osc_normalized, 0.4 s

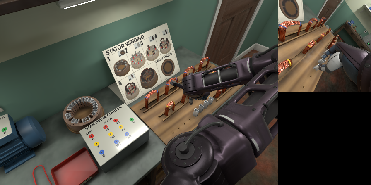R 107 -551 111, 0 0 -100, -32 -95 0, 14, tips 13 21 105, 12 58 106, 6 37 62, -8 34 55, -18 33 50. Base. Camera 106 -46 674, 32 -59 -74, -90 -44 -4

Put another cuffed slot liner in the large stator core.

[-0.146, 0.014, -0.192, 0.005, 0.002, -0.155, 0.66, 0.000, 0.000, 0.000, 0.000, 0.000, 0.000, 0.000, 0.000, 0.000, 0.000, 0.000, 0.000, 0.000, 0.000, 0.000, 0.000, 0.000, 0.000]
